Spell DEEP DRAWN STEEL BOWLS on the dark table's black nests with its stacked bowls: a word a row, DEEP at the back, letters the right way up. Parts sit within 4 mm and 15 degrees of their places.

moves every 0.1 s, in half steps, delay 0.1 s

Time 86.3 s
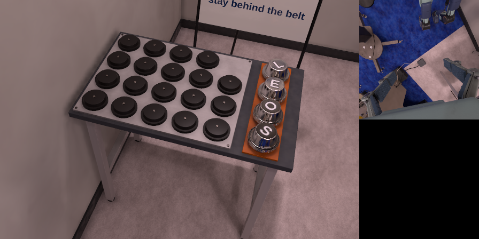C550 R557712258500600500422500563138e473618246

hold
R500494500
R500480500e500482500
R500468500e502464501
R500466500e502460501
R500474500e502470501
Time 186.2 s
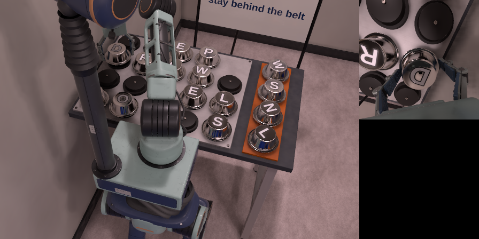C550 R444771567500600499405500470116e491665502

R502522501
R500512500
hold
hold
R501504498500500500510
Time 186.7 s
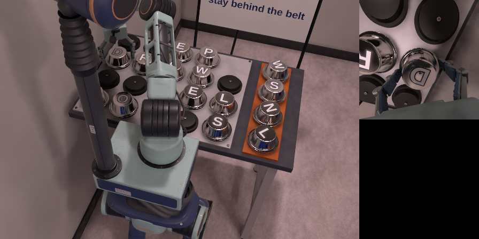C550 R444774567500600500405500470116e491666503

hold
hold
hold
R500494500
R500486500
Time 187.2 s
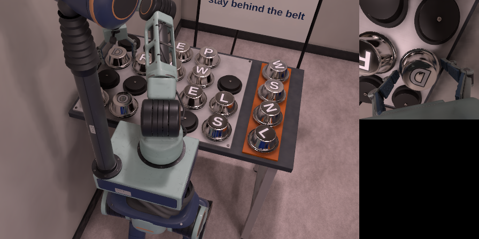C550 R444774567500600500405500470126e491666503

R500470500
R502452501
R523444494
R560448481e555450477
R594462472
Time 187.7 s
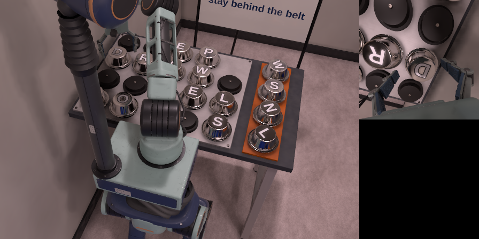C550 R450762565500600500405500470126e497657499

R617480466500498500500
R624494462
R627498461e584464458
R625498460
R627500461498498499500
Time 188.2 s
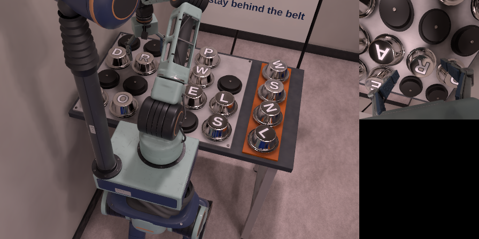C550 R483759555500600501405500469126e519645488

R629500462
R629500462
R624500462498500499500e563488452
R627500459e563494452
R627500461e559494451
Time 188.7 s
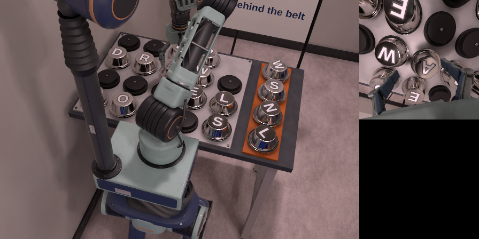C550 R517759545500600500405500468126e537640474

R627500461e554496452
R625500460498498499500e550500452
R625500460e547506454
R629500462e547508454
R624500462e544512457
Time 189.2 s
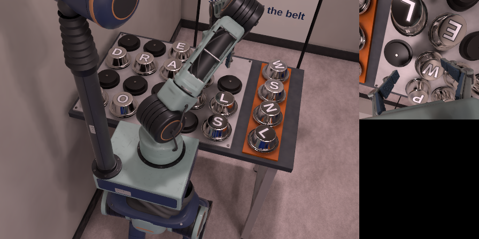C550 R552759534499600500406499467126e551641461

R629500462
R629502460501498498500
R625500460
R627500461
R622500464e540534470
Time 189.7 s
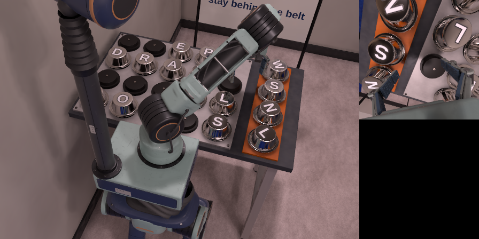C550 R586759524500600500406500466126e562646451

R613500465e539538474
R588500472
R560500481
R535500490
hold
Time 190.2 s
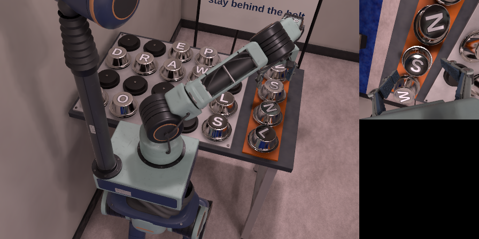C550 R607759517500600500406500466126e569653446

hold
R500500500498498499500
R502500501
R501500502500500500500
hold
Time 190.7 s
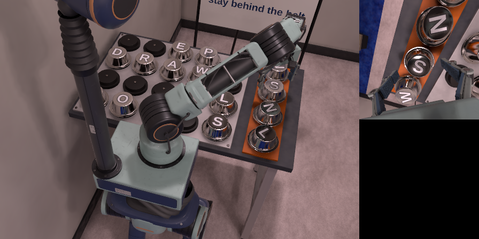C550 R607759517500600500406500465126e569654447

R498500499
hold
R500518500
R498552501500498500500
R498568501500496500500
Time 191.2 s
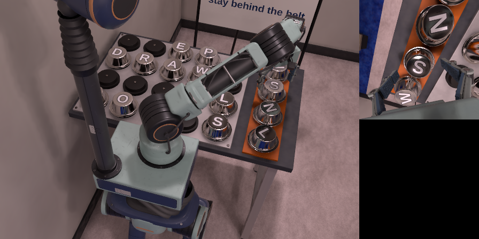C550 R607764517500600500406500465126e570656448

R498556501
R500534500
R500516500
hold
hold
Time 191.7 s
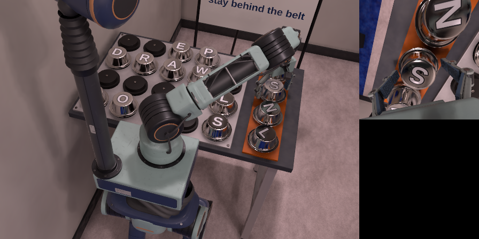C550 R607773517500600500407500464126e571660450

hold
hold
R500500500500500500482
hold
hold
hold
